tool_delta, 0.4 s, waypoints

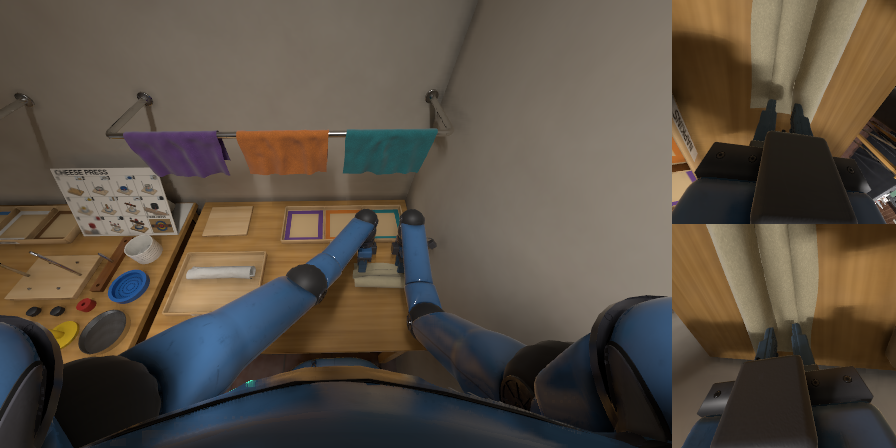R 249 804 388, 0 96 -28, 0 28 96, 24. L 100 803 388, 0 96 -28, 0 -28 -96, 23. Base. Camera 857, 0 80 59, 100 0 0

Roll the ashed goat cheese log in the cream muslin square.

R500500499498500500500 L500500501501500500503 B500500500
